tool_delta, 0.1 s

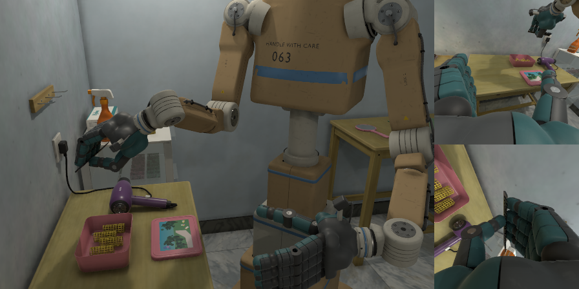R -346 366 879, -83 54 15, -54 -84 5, 0, tips 0 -15 179, 43 8 183, 14 8 183, -14 8 183, -43 8 183. L 100 457 612, -99 8 13, 12 -16 98, 156, tips 0 97 180, 43 -94 184, 14 -94 184, -14 -94 184, -43 -94 184. Camera 626, 0 36 93, 100 1 0

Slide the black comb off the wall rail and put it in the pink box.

R523465506519501498500t500520491i500491496m500490496r500490496l500490496 L500500500500500500500t500500500i500500500m500500500r500500500l500500500
